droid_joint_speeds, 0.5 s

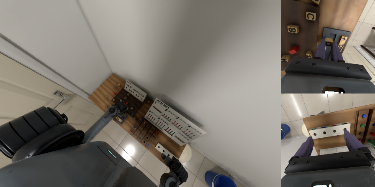R joints -46 -6 2 125 13 -78 -18, 159 -260 139, 0 0 -100, 0 100 0, 94. L joints -28 1 2 103 -16 -84 105, 215 247 63, -15 0 -99, -99 -1 15, 21. Torso joints 663. Base. Head 37 69. Camera 204 34 970, 29 22 -93, 60 -80 0

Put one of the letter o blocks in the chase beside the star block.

[0.00, 0.00, 0.00, 0.00, 0.00, 0.00, 0.00, 0.00, -0.04, 0.05, -0.06, -0.09, 0.03, 0.11, 0.00, 0.87, 0.000, 0.000, 0.000, 0.000, 0.00, 0.00]
